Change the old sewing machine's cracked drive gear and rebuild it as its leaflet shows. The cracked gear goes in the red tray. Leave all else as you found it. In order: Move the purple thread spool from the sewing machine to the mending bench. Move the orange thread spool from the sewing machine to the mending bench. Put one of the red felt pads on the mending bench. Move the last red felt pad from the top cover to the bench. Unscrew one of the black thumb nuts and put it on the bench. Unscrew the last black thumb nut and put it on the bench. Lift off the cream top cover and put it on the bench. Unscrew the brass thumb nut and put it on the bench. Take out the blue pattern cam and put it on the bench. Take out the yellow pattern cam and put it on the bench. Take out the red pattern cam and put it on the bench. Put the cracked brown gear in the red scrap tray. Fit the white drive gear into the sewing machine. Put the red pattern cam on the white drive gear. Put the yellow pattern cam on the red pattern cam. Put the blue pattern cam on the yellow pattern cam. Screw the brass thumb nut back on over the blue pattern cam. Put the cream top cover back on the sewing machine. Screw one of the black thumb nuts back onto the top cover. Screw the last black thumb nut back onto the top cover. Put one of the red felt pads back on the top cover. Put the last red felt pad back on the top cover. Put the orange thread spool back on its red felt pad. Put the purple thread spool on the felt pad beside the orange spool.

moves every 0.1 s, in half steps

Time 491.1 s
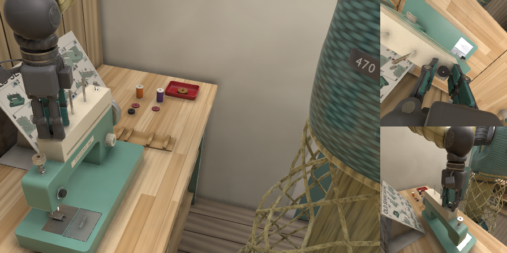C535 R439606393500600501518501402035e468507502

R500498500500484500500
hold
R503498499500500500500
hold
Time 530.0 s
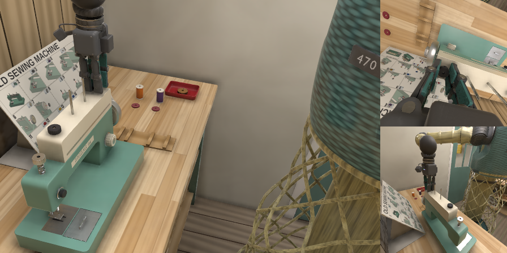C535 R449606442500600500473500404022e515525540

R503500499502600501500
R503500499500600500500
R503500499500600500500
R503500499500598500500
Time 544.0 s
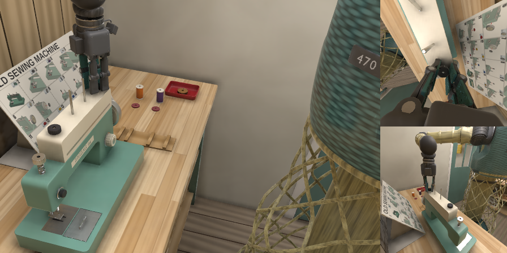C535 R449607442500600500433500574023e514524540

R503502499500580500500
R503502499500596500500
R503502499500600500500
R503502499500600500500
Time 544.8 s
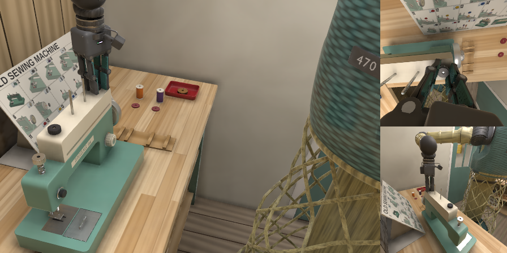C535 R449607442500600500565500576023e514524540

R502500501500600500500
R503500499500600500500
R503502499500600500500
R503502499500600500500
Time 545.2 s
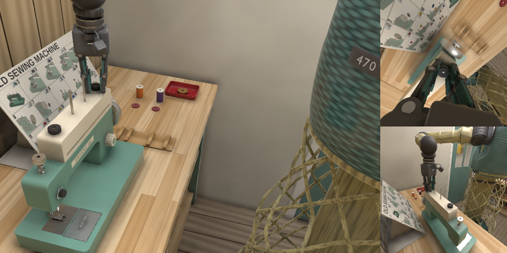C535 R449607442500600500600500509023e514524540

R503502499500600500500
R503500499500600500500
R503500499500600500500
R503500499500600500500
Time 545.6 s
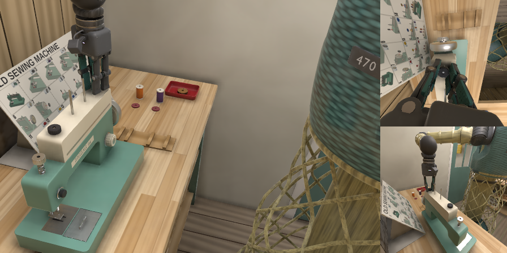C535 R449607442500600500578500438023e514524540

R503500499500600500500
R502500501500596500500
R502500501500580500500
R502500501500564500500
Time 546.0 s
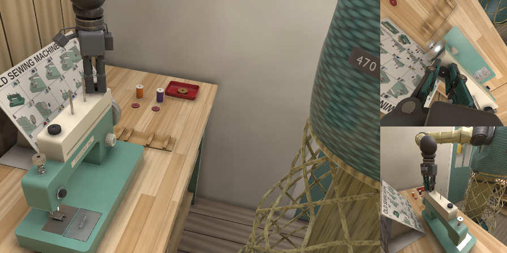C535 R449607442500600500521500402023e514524540

R502500501500556500500
R502500501500554500500
R503500499500554500500
R503500499500554500500
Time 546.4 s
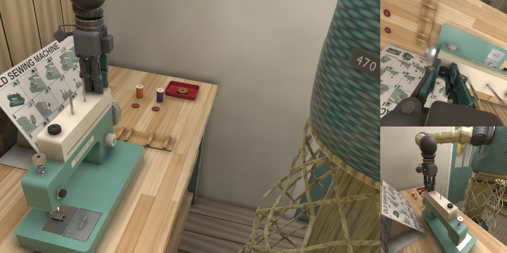C535 R449607442500600500480500402023e514524540

R503500499500556500500
R503500499500556500500
R503500499500554500500
R503500499500554500500
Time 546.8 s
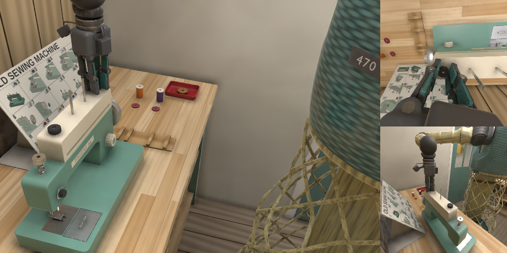C535 R449607442500600500443500418023e514524540

R503500499500556500500
R503500499500556500500
R503500499500556500500
R503500499500556500500
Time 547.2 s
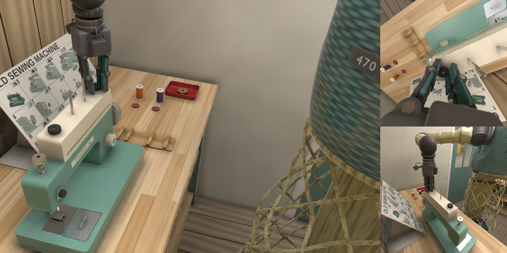C535 R449607442500600500415500447023e514525540

R503500499500554500500
R503500499500556500500
R503500499500556500500
R503500499500556500500
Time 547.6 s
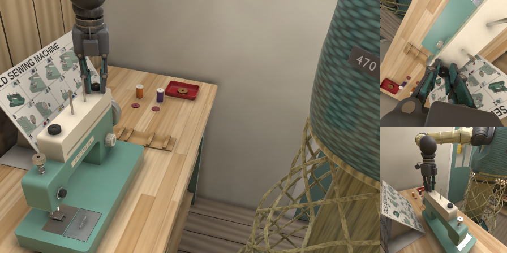C535 R449607442500600500401500485023e514525540

R503500499500556500500
R503498499500552500500
R503498499502532501500
hold
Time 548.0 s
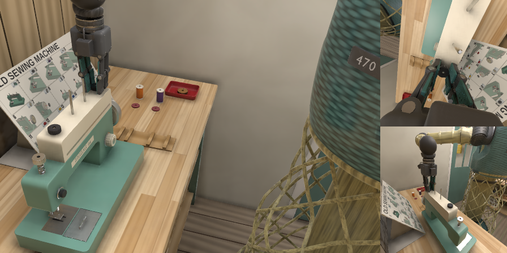C535 R449607442500600500401500517023e515525540

hold
R503498499500504500514
hold
hold
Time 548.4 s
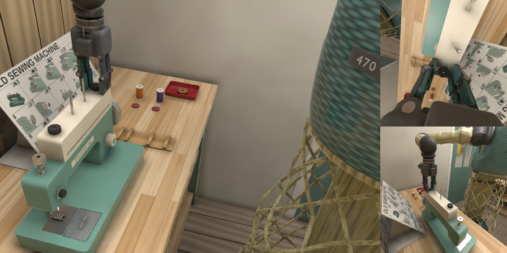C535 R450607442500600500402500519037e515525540

hold
hold
hold
R500498500500498500500
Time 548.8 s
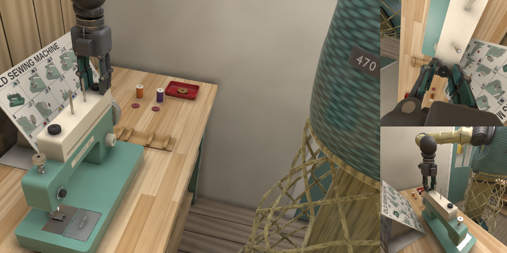C535 R449607442500600500402500519037e515525540

R500484500500488500500
R501468498500476500500
R501458498502470501500e506498502
R502456501502466501500
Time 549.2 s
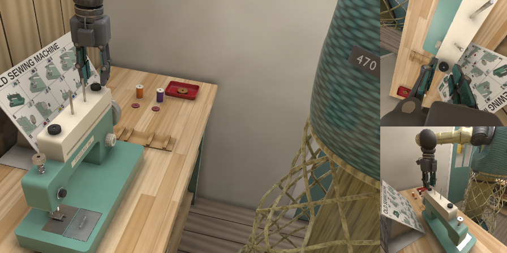C535 R449600442500600500400500501037e516526541

R504464506500464500500
R507478514500466500500
R507488520500466500500
R506494522500466500504e524510510
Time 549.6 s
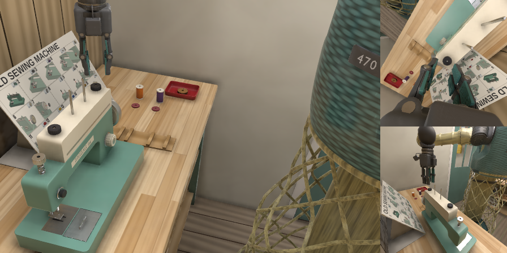C535 R450595446500600500403500474037e521529542

R508498523500466500500
R509498525501464498497
R509496525500464500500
R511500526502466501500
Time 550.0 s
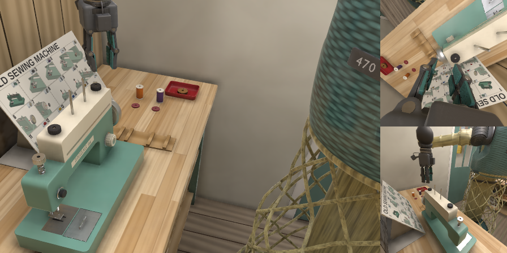C535 R452595451500600499414500449038e527532545

R511500526502466501500
R509500525500466500500
R511500526500466500500
R511500528500466500504
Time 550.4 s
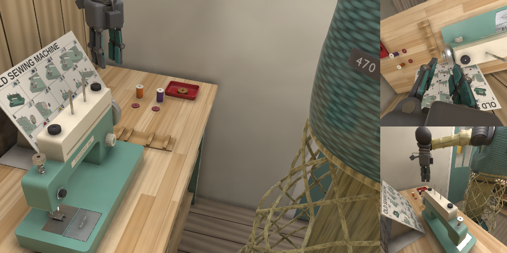C535 R455595458500600500431499428039e535536547

R509500525500466500500
R510500523503466499500
R510502523503464499500
R510504523500466500500
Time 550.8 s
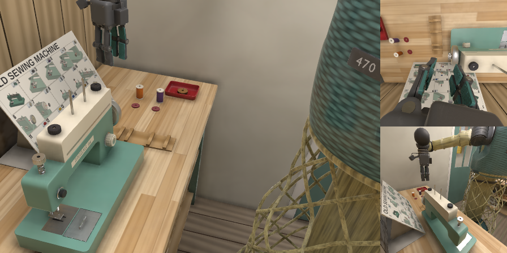C535 R456595463500600500453500412042e541538548

R510506523500466500500
R510506523500466500503
R510506523500466500500
R510506523502466501500
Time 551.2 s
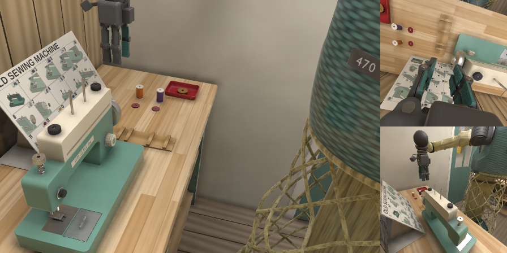C535 R458597469500600500478500403042e547540549

R511508526502466501500
R512510529500466500503
R518518535500466500496
R522528541500464500500
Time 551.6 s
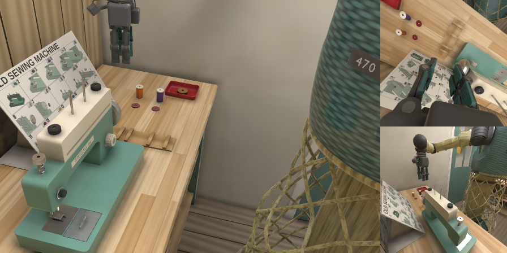C535 R462601476500600500504500400042e555542550

R524532542500464500500
R521534540500466500500
R519540538500466500500
R518542537502466501500
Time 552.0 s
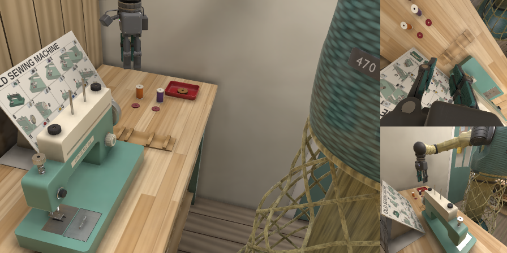C535 R466609485500600500531500405042e566543551

R521542539502466501500
R524540537500466500500
R522540537500466500500
R522542537500466500500
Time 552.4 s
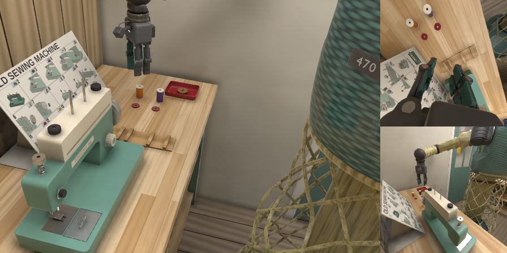C535 R471619494500600500555500417042e574542551

R521544539500466500500
R521542540502466501500
R519540540502466501500
R521540539500466500500
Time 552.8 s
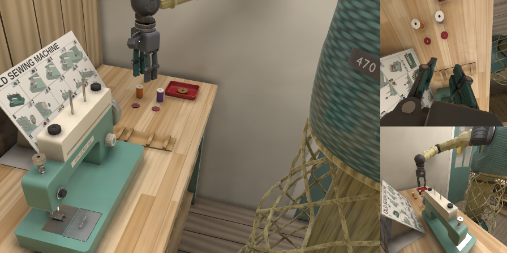C535 R475628503500600500575500434042e580540551

R521542539500464500500
R521542539500464500500e522496498
R521542539499466502500
R522542537499466502500
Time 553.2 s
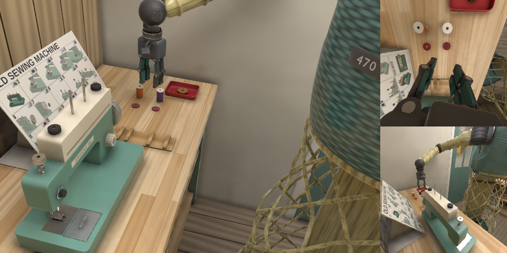C535 R480638512500600499590500457042e585538551

R519544533502466501500
R515546527502468501500
R511546521500476500500
R509546516500488500500
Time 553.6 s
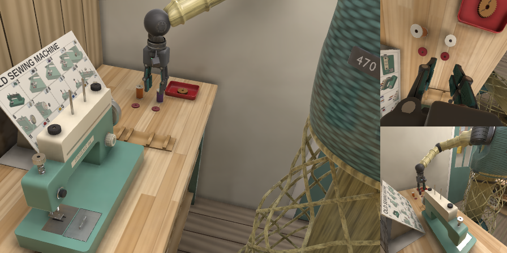C535 R482649518500600500597500477042e585536551

R507550509500496500500
R507554505e486520499
R502554501
R500548500
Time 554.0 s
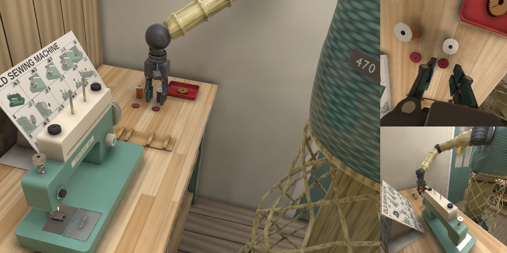C535 R483661519500600500598500478042e581540551

R501538498
R503530499
R501514498
R501502498
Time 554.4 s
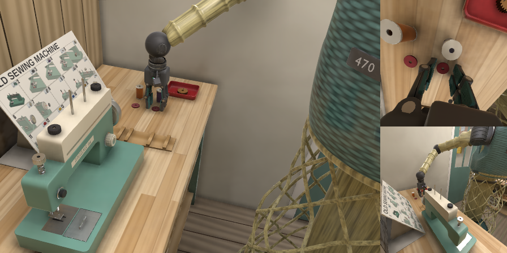C535 R483667519500600500597500478042e578542551

hold
hold
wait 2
R498504499
R498510499e496510499
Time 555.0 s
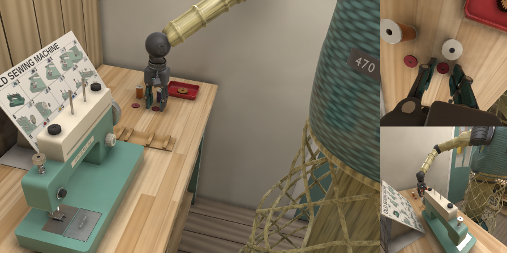C535 R483667519500600500597500478042e578542551

R498514499500498500500
R499514502
hold
hold
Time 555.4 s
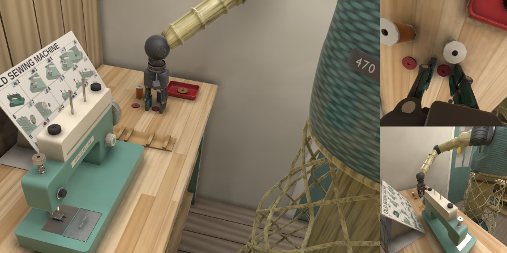C535 R483669520500600500598500479042e577543551

R503500499502500501482
hold
hold
hold
hold
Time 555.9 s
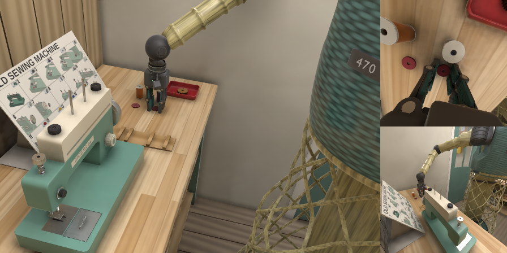C535 R483669520500600500598500479029e577543551

hold
R498492499
R498482499
R501468498
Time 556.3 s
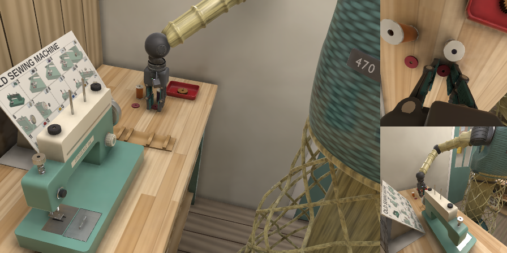C535 R483667520500600500598500479029e577542551

R503458499
R501448498e523486501
R501444496
R500442496
